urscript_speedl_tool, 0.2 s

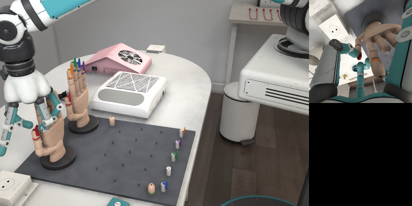R -287 436 642, 5 100 0, 99 -5 -9, 22, tips 0 -19 133, 113 -36 129, 11 15 133, -11 15 133, -108 -35 134. Camera 598, 0 50 87, 100 1 0

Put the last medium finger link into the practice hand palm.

speedl(in_tool([-0.001, 0.000, -0.046, 0.00, 0.00, 0.00]), a=5)
rq_move(219)
set_thumb([0.000, 0.000, 0.000])
set_index([0.000, 0.000, 0.000])
set_middle([0.000, 0.000, 0.000])
set_ring([0.000, 0.000, 0.000])
set_little([0.005, 0.000, 0.010])
